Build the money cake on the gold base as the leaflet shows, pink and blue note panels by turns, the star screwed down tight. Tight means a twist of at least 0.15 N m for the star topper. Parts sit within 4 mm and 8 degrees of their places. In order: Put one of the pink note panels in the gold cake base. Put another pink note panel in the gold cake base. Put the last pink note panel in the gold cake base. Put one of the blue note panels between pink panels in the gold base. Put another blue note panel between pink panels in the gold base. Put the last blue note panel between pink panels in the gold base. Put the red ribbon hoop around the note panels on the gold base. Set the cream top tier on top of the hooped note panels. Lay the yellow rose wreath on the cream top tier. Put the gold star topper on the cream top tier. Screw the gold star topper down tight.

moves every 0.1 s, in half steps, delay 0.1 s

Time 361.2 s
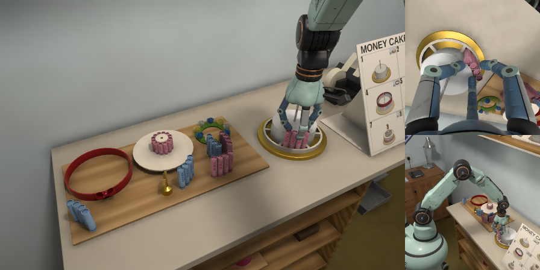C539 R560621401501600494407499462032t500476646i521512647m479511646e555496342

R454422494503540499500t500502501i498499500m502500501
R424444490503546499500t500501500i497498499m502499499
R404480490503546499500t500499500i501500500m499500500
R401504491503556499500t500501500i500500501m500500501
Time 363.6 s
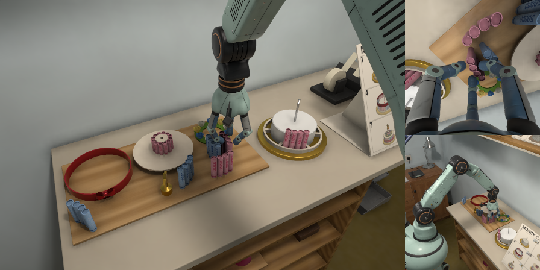C539 R514623396500600500421500561028t500478646i519511647m481511647e534498338

R495500497t500502499i496498498m504498498
Rt500504500i495497500m505497500
Rt500504500
Rt500503501i497498501m503498501
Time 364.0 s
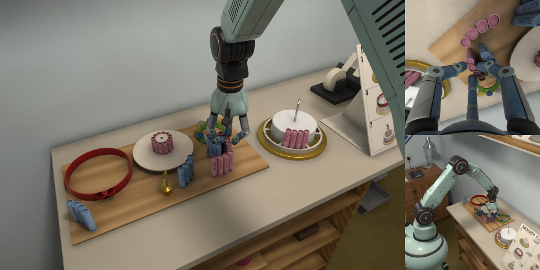C539 R513623396500600500421500561020t500481646i515509646m485509646e534498338

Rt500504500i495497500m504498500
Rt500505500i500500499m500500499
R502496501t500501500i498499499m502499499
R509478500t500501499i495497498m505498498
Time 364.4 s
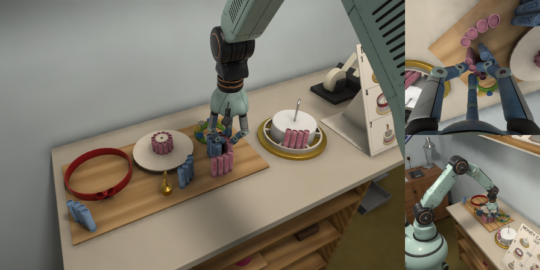C539 R513623396500600500421500561017t500484647i514509647m486508647e534498338

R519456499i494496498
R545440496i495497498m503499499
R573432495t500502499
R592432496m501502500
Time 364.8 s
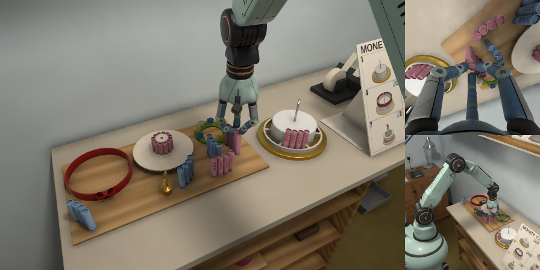C539 R520613395500600500421500561014t500484646i514508647m488506646e537492334

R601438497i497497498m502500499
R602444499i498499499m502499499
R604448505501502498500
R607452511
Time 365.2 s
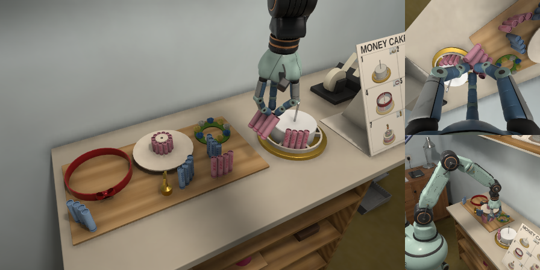C539 R542599395499600500421499561011t500486646i511505646m488507646e548484326

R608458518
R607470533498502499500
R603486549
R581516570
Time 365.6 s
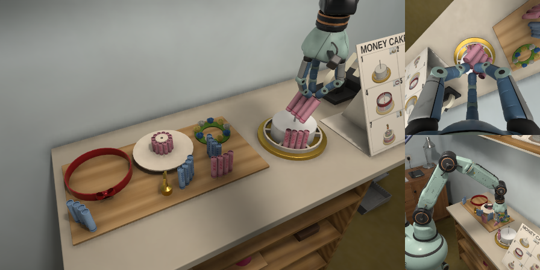C539 R565591400499600500422499563011t500486646i511505646m488506646e556482325

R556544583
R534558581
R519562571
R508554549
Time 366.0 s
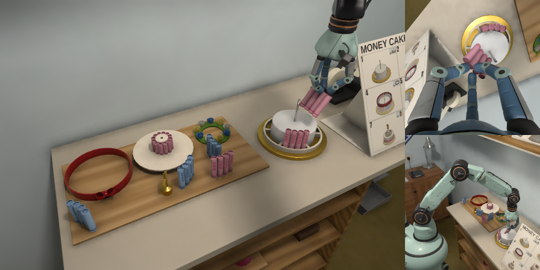C539 R577601417499600499422500563011t500486646i511505646m488506646e563493340

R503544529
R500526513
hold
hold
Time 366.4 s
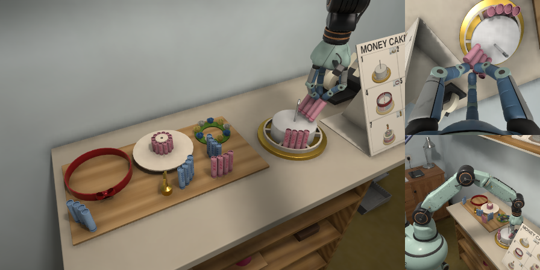C539 R578608422500600500422500563011t500486646i511505646m488506646e565502348

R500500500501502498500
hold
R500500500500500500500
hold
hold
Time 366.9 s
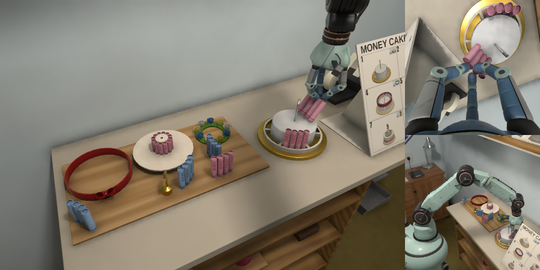C539 R578608422500600500422500563011t500486646i511505646m488506646e565502348

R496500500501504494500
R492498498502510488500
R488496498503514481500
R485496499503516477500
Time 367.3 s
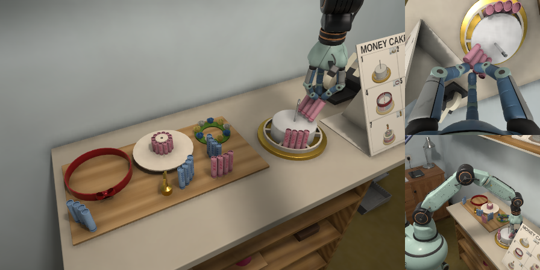C539 R577608422506600501426504567011t500486646i511505646m488506646e563501347

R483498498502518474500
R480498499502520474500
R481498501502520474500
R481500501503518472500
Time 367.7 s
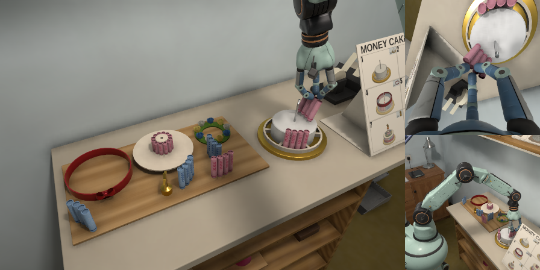C539 R574607422525597500438516577011t500486646i511505646m488506646e556501347

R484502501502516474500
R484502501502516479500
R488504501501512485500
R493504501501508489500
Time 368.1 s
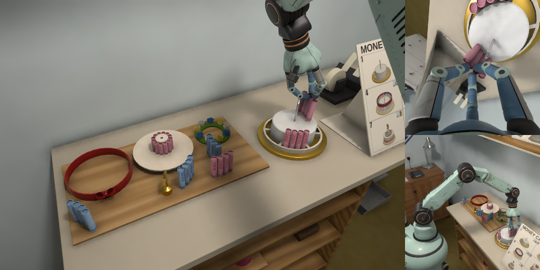C539 R571607422542591498451524584011t500486646i511505646m488506646e550504349

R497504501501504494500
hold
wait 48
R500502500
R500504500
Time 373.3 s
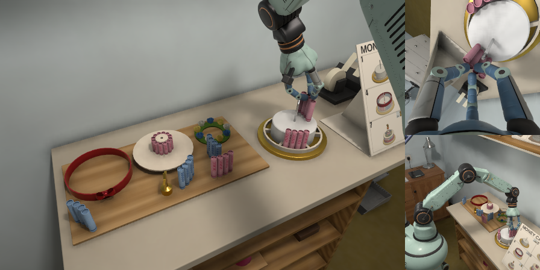C539 R570608422545589497454526585011t500486646i511505646m488506646e548506350

hold
hold
Rt500497501i501501500m500501500
Rt500493501i506504500m495504500
Rt500491501i509506501m492505501
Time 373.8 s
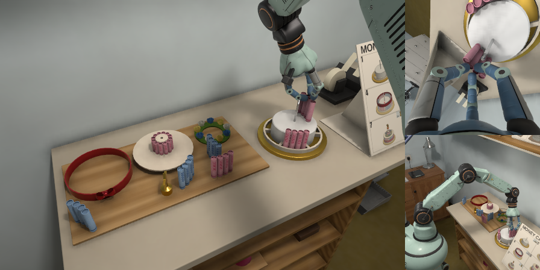C539 R570608422545589497454526585011t500486646i511506646m488506646e548506350

Rt500492501m492505501
Rt500496500
Ri502502500
hold
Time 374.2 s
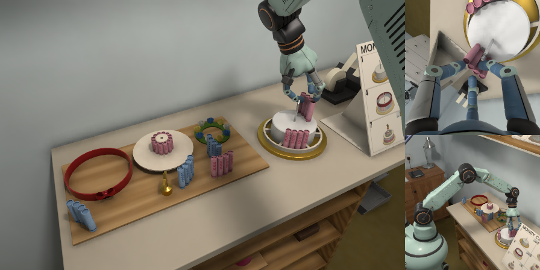C539 R570609422545589497454526585030t500476647i520511647m480512647e548506350

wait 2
R502496501499500502500
R504478502498494512500
R504462502494486524500t500494500i505503500m495503500
R503468499491468527500
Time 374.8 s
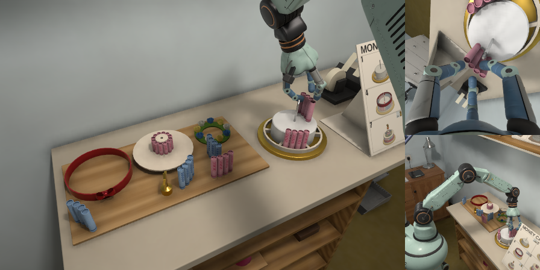C539 R570607423542591497452525584032t500476646i520512647m479512647e549505349

R499484497485450524500
R499494497482436522500
R499498497483428520500
R499500497487428520500i501500500
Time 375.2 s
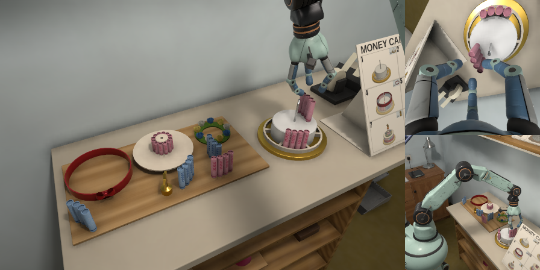C539 R570602422525597499422521559043t500470646i525515647m475515647e554500346

R498500499489426521500
R498500499492426520500
R498502499494426520500
R499500497496438516500
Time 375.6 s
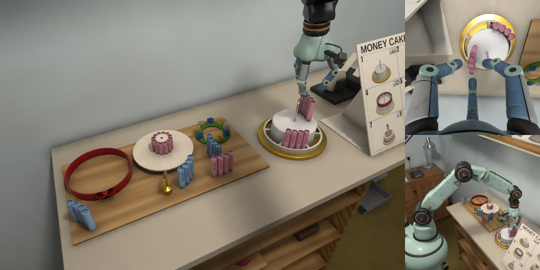C539 R569602422509600500401509508044t500470646i526515647m474515647e558498345

R499500497499454511500
R498500499501474507500
hold
hold
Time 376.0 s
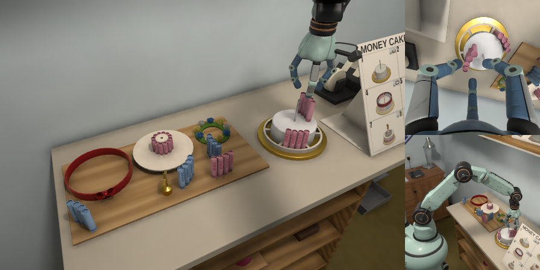C539 R569602422500600500404500473044t500470646i526515647m474515647e560498345

hold
R504516500500498500500
R508532502
R508540502
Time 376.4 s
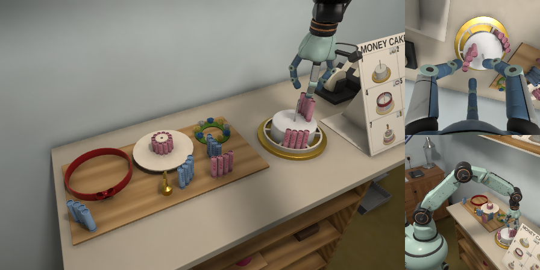C539 R569604422500600500404500472044t500470646i526515647m474515647e560499345

R502536501
R500522500
hold
hold
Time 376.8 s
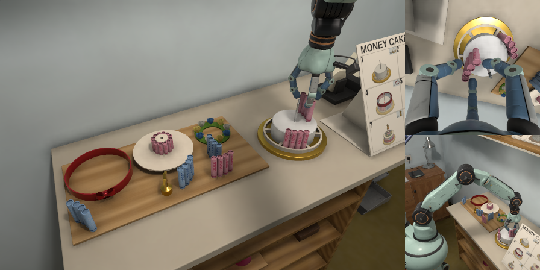C539 R570611422500600500404500471044t500470646i526515647m474515647e561502348

Rt500506500i495497500m506496500
Rt500512500i489494500m511493500
Rt500512500m511493499
Rt500512500i489494500m511493499
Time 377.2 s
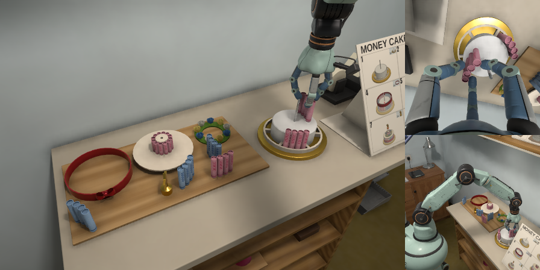C539 R570611422500600500404500471029t500478647i520511647m481511647e561502348

Rt500501500i495497500m506497500
Rt500498499i495496499m505497500
Rt500504498i498497498m502498498
Ri497498498m502498498
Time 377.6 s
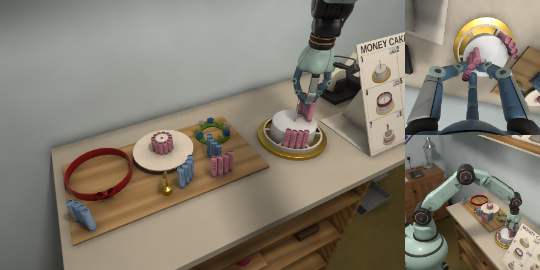C539 R570611422500600500404500471016t500480647i513508647m489507647e561502348

R500496500
R509480500500498500500
R522466500500496500500i499498499
R538484502500492500500
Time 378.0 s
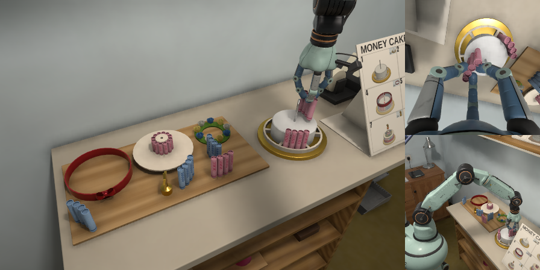C539 R571608422500600500404500470014t500483647i511508646m489508646e561501347

R544510503498488499500
R528514503
R511506501500496500500
hold
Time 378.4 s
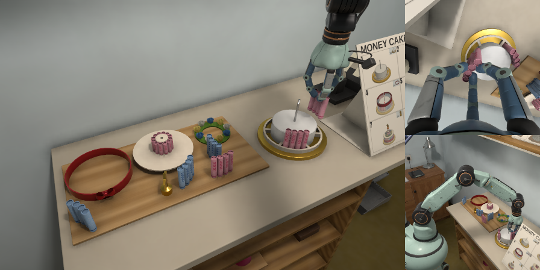C539 R578608422500600499406500465014t500483647i511508646m489508646e565502348

hold
R500508504500504496500
R499520506497508494500
R498538508488508496500
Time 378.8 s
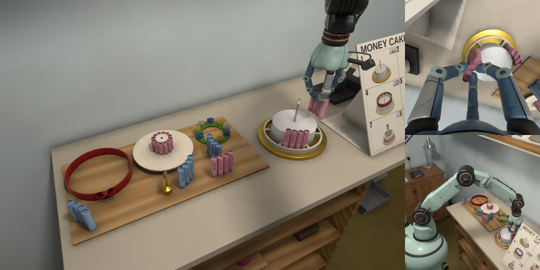C539 R578610423502600499406501466014t500483647i511508646m489508646e564502348

R498550508484508501500
R497544505488504501500
R497528501
R496512503504490502500
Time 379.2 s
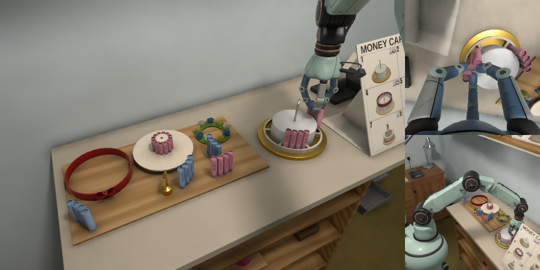C539 R578619424502600490405499470014t500483647i511508646m489508646e565511355

R497506505507482504500
R499506502510488503500
R501510494511498501500
R500512487514506498500
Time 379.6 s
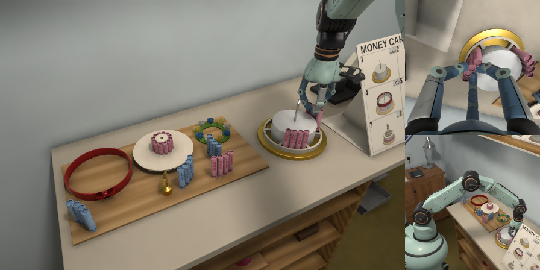C539 R577621424501600496407499462014t500483647i511508646m489508646e565511354

R501512485515508497500
R501506489510506498500
hold
hold
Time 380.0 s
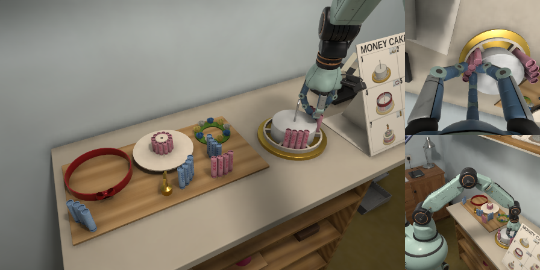C539 R577623422502600504406504467014t500483647i511508646m489508646e564506351

R500502500
hold
hold
Rt500502500i500499500m500499500
Rt500499500i499500500m501500500
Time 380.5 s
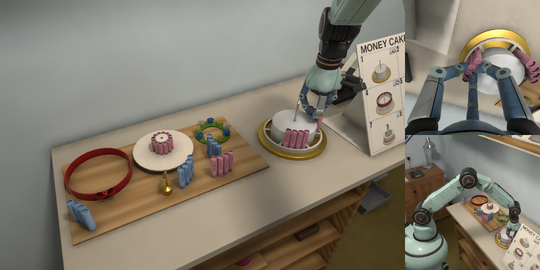C539 R577623422502600504406503467014t500483647i511508646m489508646e564506351

Rt500498500i502501500m498501500
Rt500496500i504502500m496502500
Rt500492499i508504500m491504500
Rt500495499i508503500
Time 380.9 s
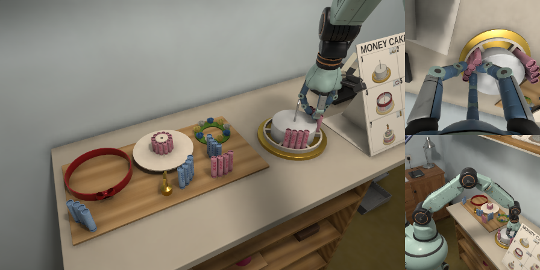C539 R577623422502600504406503467019t500479647i513509646m487509646e564506351

Rm494503500
Ri503501501m497501500
Ri502501501
R500498500
R500484500
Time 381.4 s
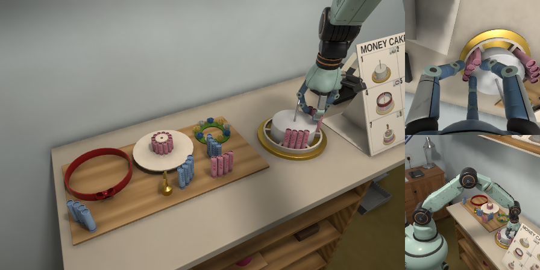C539 R577623422502600504406503467032t500475646i521512647m480512646e564506351

R500460500
R496438498
R487420495
R466422487500494500500t500495500i505503500m495503500
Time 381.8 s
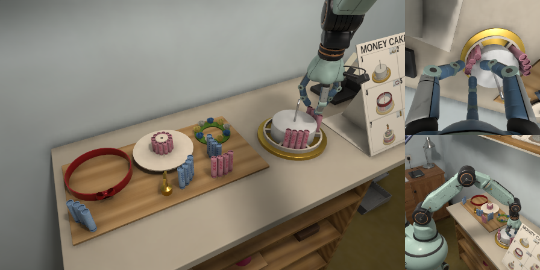C539 R577615422502600504406503467032t500475646i521512647m480512646e564502348

R440436477498486499500
R415458469498482499500
R395480463497478501500i502501500
R390496460497476501500
